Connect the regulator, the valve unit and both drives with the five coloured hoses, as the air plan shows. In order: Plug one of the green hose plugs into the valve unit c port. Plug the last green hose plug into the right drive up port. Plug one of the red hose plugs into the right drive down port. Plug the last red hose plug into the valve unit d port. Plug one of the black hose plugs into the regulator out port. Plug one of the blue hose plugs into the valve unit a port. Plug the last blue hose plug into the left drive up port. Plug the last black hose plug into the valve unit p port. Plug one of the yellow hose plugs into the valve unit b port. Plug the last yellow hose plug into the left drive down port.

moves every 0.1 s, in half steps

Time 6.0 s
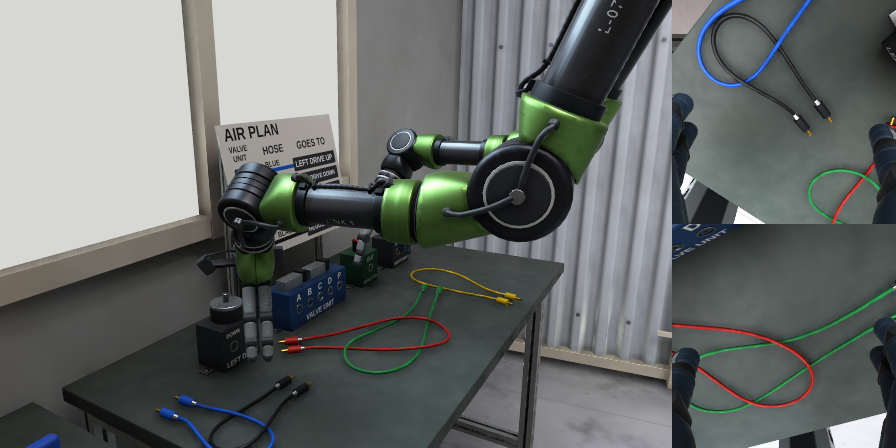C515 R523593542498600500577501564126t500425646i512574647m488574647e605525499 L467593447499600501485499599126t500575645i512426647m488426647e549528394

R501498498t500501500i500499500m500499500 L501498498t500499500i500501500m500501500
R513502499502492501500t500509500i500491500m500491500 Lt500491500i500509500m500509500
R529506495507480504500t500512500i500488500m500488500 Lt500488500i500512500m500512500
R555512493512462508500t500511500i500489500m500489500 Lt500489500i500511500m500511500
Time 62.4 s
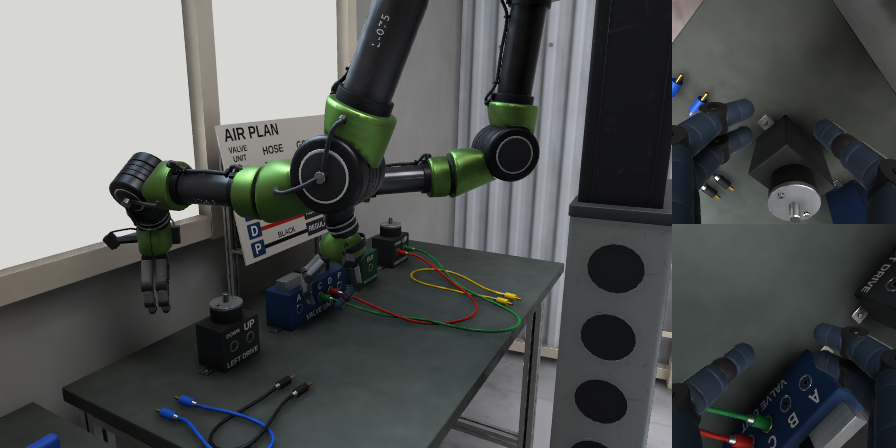C515 R492605504468595500408469477045t500469645i512530646m488530647e579533508 L418592481499600501485499599045t500532646i512470647m488470647e500528428

R452522376462574499500
R451528377463574495500
R452530380463574490500
R456528388466570490500
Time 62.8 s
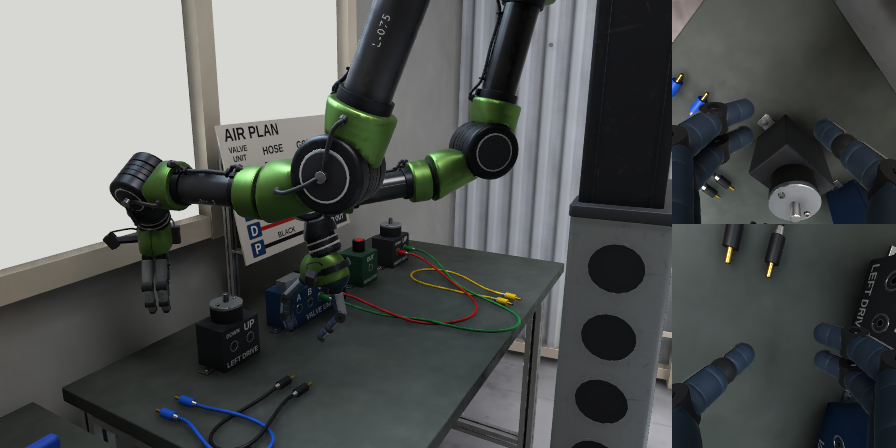C515 R483610481469595494409473531045t500469645i512530646m488530647e567531506 L418592481499600501485499599045t500532646i512470647m488470647e500528428

R461524398469562489500
R470520418475550491500
R478514438481536492500
R488508464488522497500
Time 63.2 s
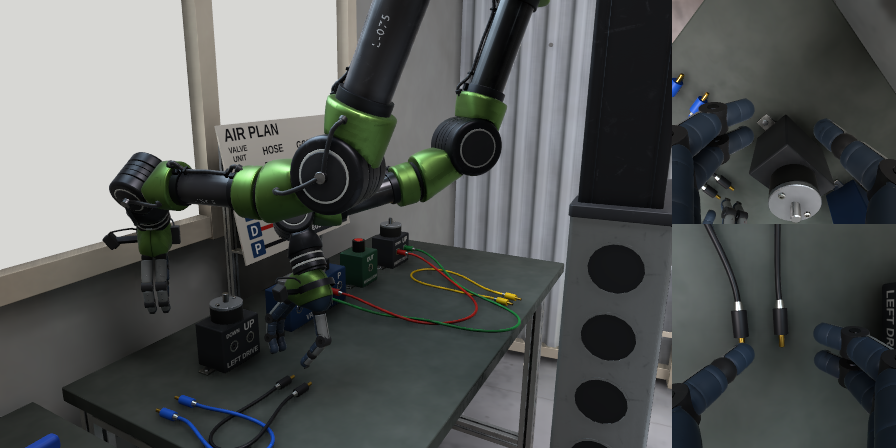C515 R477614467473596490421483559045t500469645i512530646m488530647e559529502 L418592481499600501485499599045t500532646i512470647m488470647e500528428

hold
hold
hold
hold
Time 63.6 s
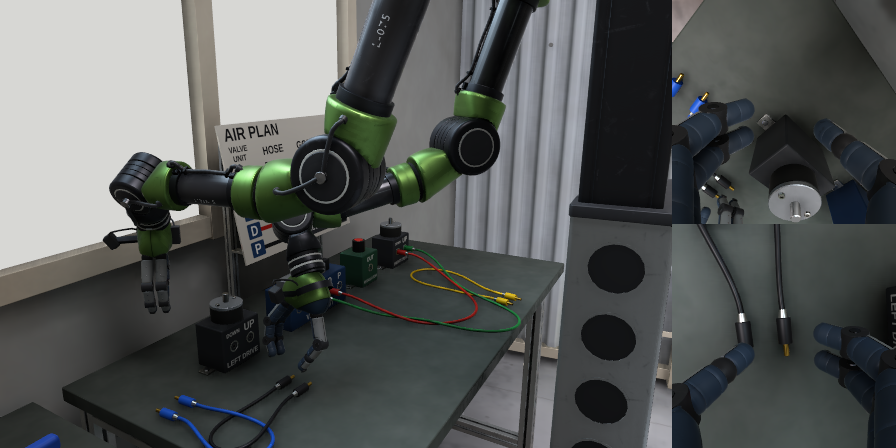C515 R477614466472595489422485561045t500469645i512530646m488530647e558529502 L418592481499600501485499599045t500532646i512470647m488470647e500528428

hold
R503496499e502510501 L503496499e499508502
Re506522502 Le500520500
Re509536501 Le500532500
R502498501e511542502 Le499538502
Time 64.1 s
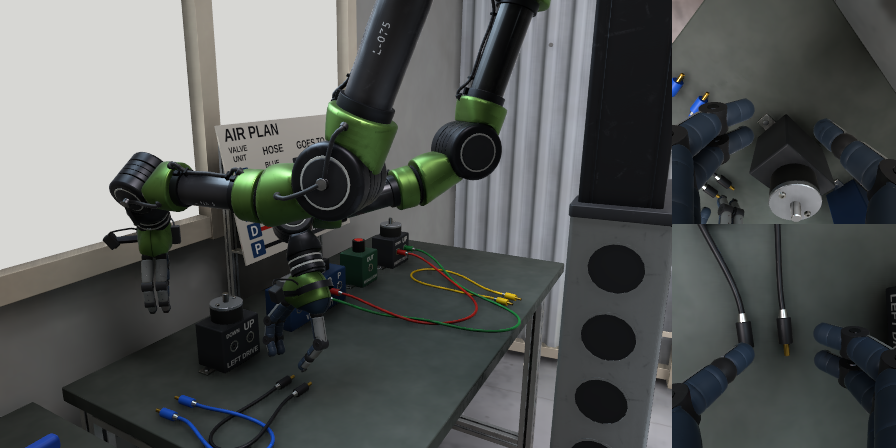C515 R477614465472595489422485561045t500469645i512530646m488530647e559532502 L418592481499600501485499599045t500532646i512470647m488470647e500530428

Re508544503 Le497542501
Re508542503 L502498501e497540501
R503500499e506538502 Le496534502
Re502526501 L502500501
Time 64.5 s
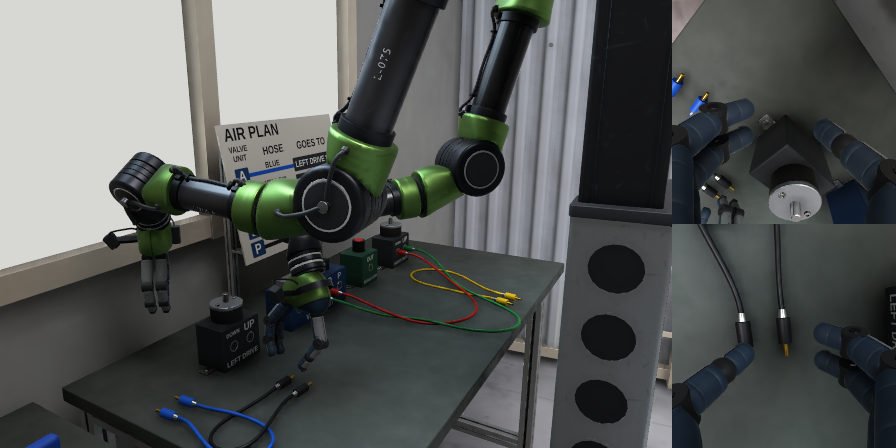C515 R477614466472595489422485561045t500469645i512530646m488530647e561539503 L418592481499600501485499599045t500532646i512470647m488470647e500537428

hold
hold
hold
R494508498504500491500t500503500i500497500m500497500
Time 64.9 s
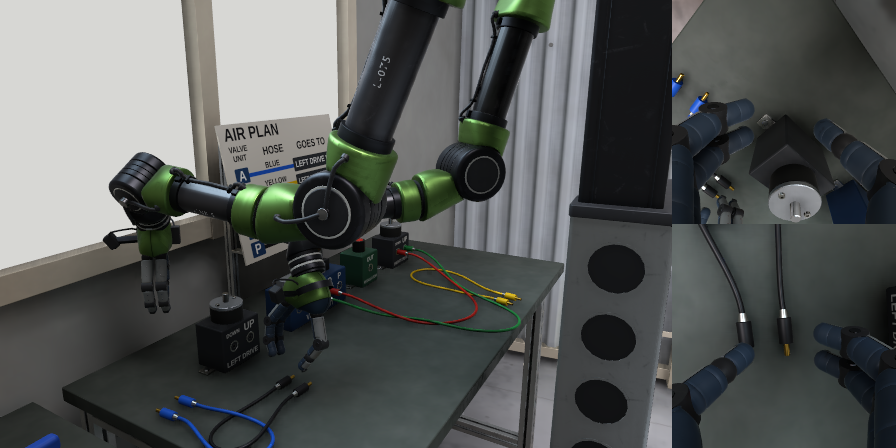C515 R477614465472595489422485561045t500469645i512530646m488530647e561541503 L418592481499600501485499599045t500532646i512470647m488470647e500539428

R487516494509500479500t500505500i500495500m500495500
R478526490514500468500t500505500
R476530489515500462500t500505500i500495500m500495500
R481534492514500468500t500505500i500496500m500495500
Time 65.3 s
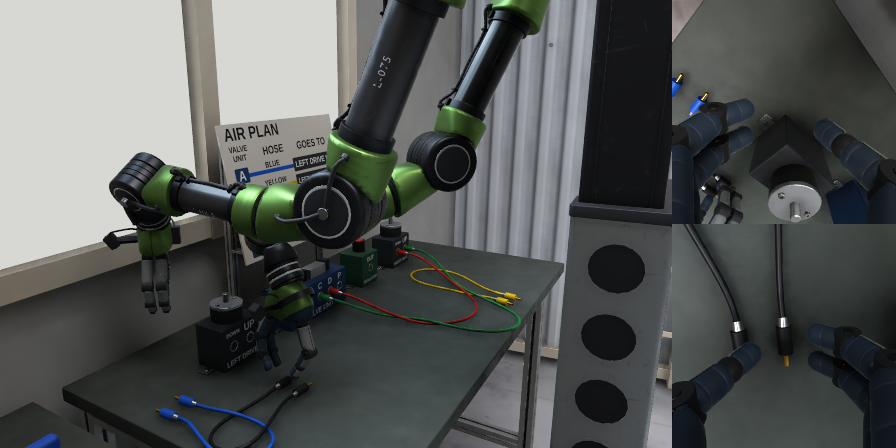C515 R473619464491599496420495560033t500475645i512525646m488525647e547535499 L418592481499600501485499599045t500532646i512470647m488470647e500539428

R489534495510500478500t500503500i500498500m500498500 L503498499
R498532499504500486500t500511497i500492498m500492498
R503526499504500491500t500503499i500498499m500498499
R504516501t500509497i500493498m500493498
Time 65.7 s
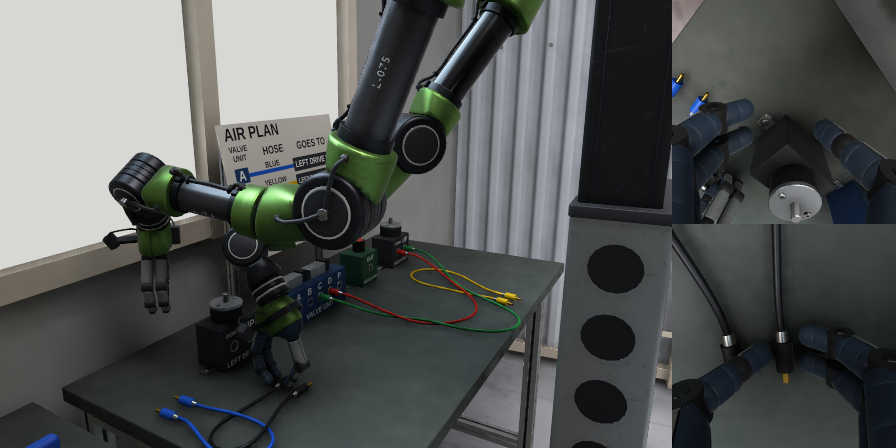C515 R473625464500600500420500560021t500482644i512520645m488519645e532526494 L418592481499600501485499599045t500532646i512470647m488470647e500539428

Rt500495501i500502501m500502501
Rt500495502
Rt500500502i500500502m500500502
Rt500502501i500498501m500497501
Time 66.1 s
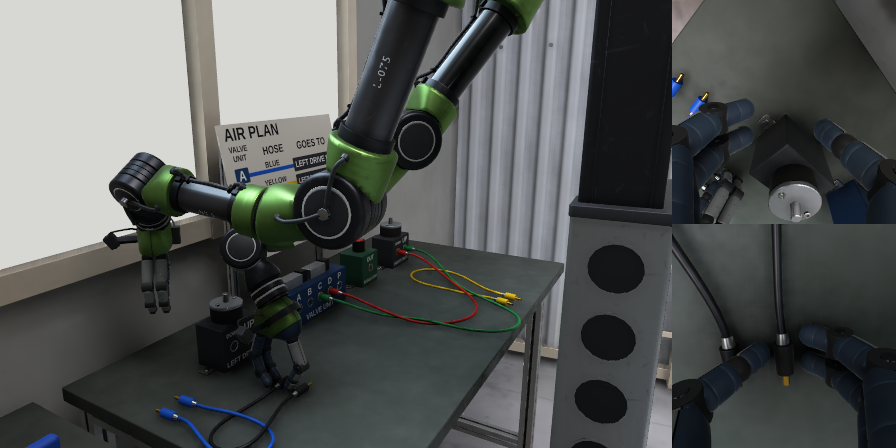C515 R472625463500600501420500560021t500481645i512520646m488519646e530524493 L418592481499600501485499599045t500532646i512470647m488470647e500539428

Rt500503501i500496501
Rt500504500i500495500m500495500 L502498501
Rt500504500i500495500m500495500
Rt500505500i500495500m500495500
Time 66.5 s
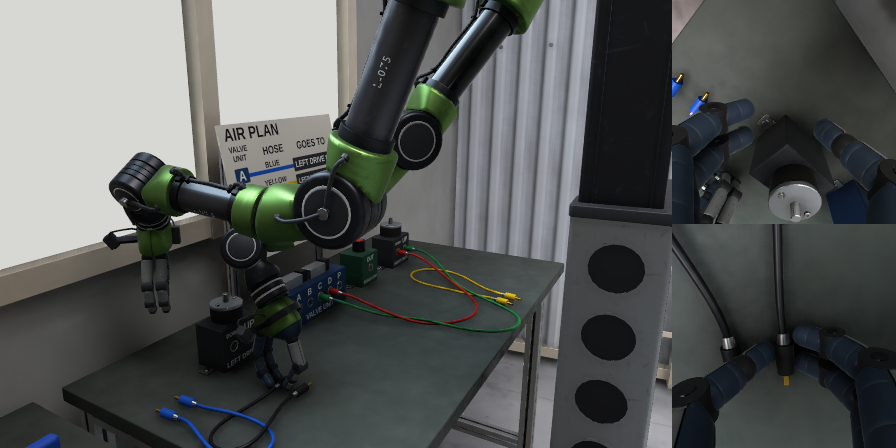C515 R472625463500600501420500560013t500485645i512515647m488514647e530524493 L418592481499600501485499599045t500532646i512470647m488470647e500539428

Rt500504500i500495500m500495500
Rt500499500i500495500m500499500
Rt500501500i500499500m500499500
Rt500510496i500493497m500492497
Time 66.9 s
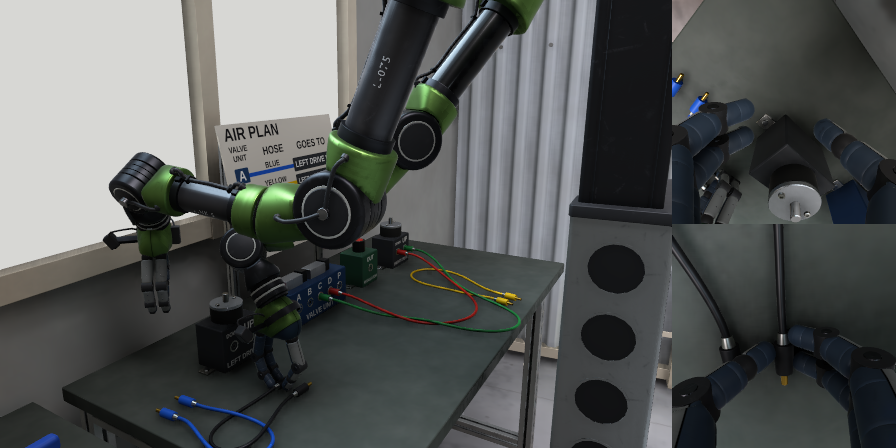C515 R472624463500600501420500560010t500485646i512512647m488513647e530524493 L418592481499600501485499599045t500532646i512470647m488470647e500539428

Rt500519491i500487494m500485494
Rt500525486i500482491m500480490
Rt500524487i500481491m500480491
Rt500523488
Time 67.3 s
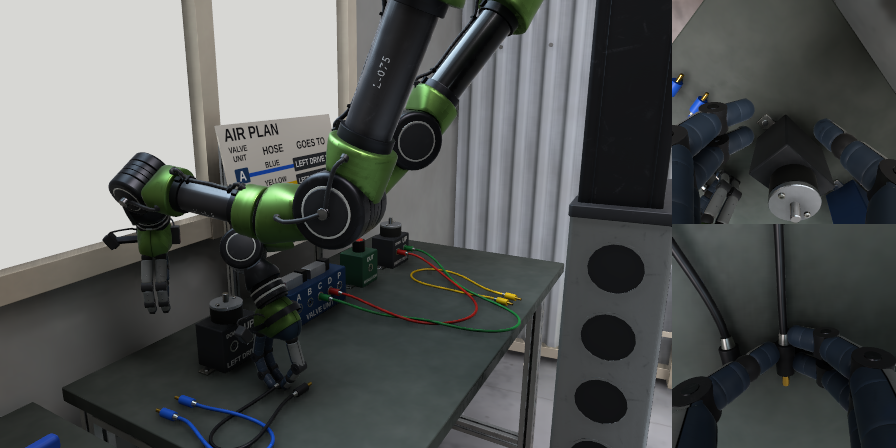C515 R472625463500600501420499560007t500488644i512511646m488513646e530524493 L418592481499600501485499599045t500532646i512470647m488470647e500539428

Ri500482491
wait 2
R506490502495500511500
R508476503490500522500
R512456510487496535500
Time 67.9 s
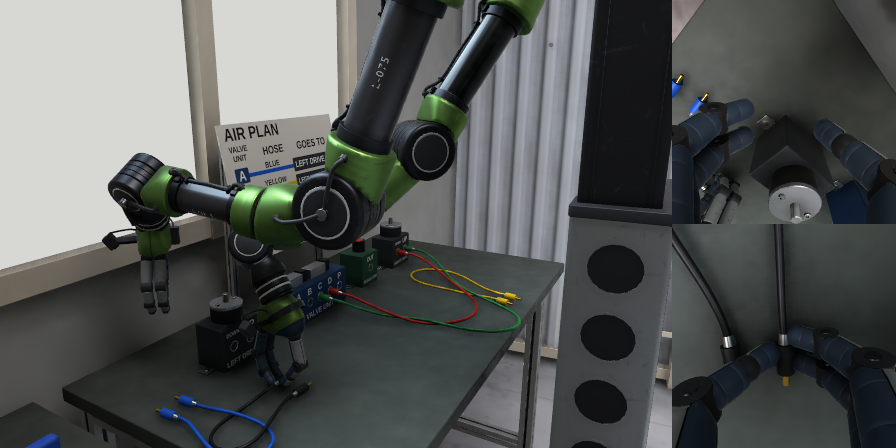C515 R472623464492600497420495560007t500488644i512511646m488513647e537529496 L418593481499600501485499599045t500532646i512470647m488470647e500539428

R517440521486490543500
R532434550493474543500
R546436580505458539500
R557446607517446533500
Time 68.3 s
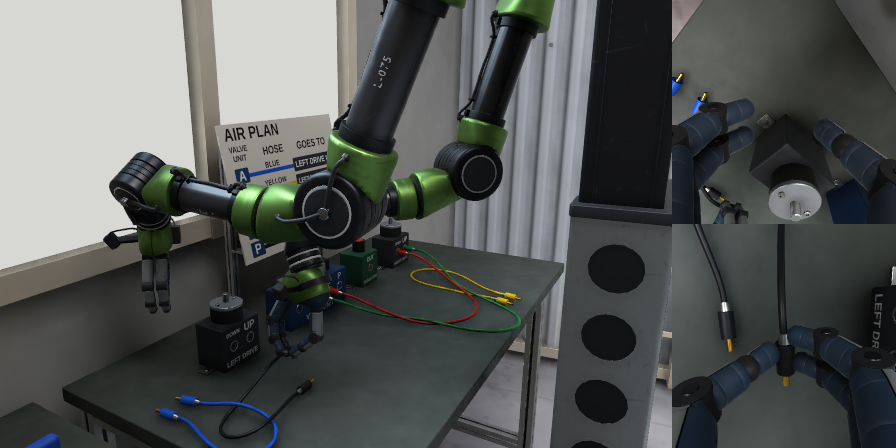C515 R477612473469595491414477546006t500488644i512511646m488513647e560541503 L418592481499600501485499599045t500532646i512470647m488470647e500539428

R562458617525444531500
R568470623530444524500
R572480624533448519500
R574490625535450513500
